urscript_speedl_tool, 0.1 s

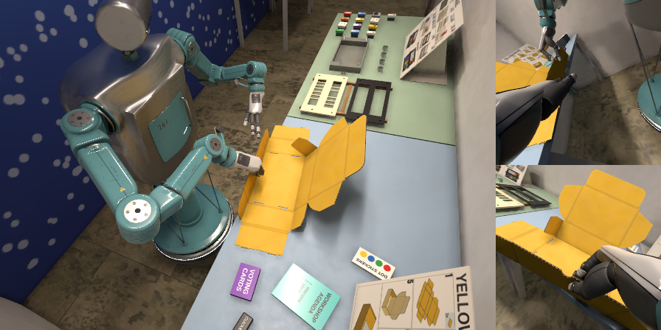R -65 754 629, 6 94 34, 96 4 -27, 0, tips 15 38 124, 21 50 125, 5 51 124. L -60 800 923, -6 100 -7, -4 7 100, 30, tips 56 -104 75, 26 -143 97, 5 -154 102. Base. Camera 1590, -8 75 65, 99 11 0

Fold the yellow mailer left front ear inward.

speedl(in_tool([-0.008, 0.002, 0.029, 0.00, 0.00, 0.00]), a=5) # right
rq_move(255) # right
set_thumb([0.000, 0.000, 0.000]) # right
set_index([0.000, 0.000, 0.000]) # right
set_middle([0.000, 0.000, 0.000]) # right
speedl(in_tool([0.000, 0.000, 0.000, 0.00, 0.00, 0.00]), a=5) # left
rq_move(177) # left
set_thumb([0.000, 0.000, 0.000]) # left
set_index([0.000, 0.000, 0.000]) # left
set_middle([0.000, 0.000, 0.000]) # left
set_base([0.000, 0.000, 0.00])
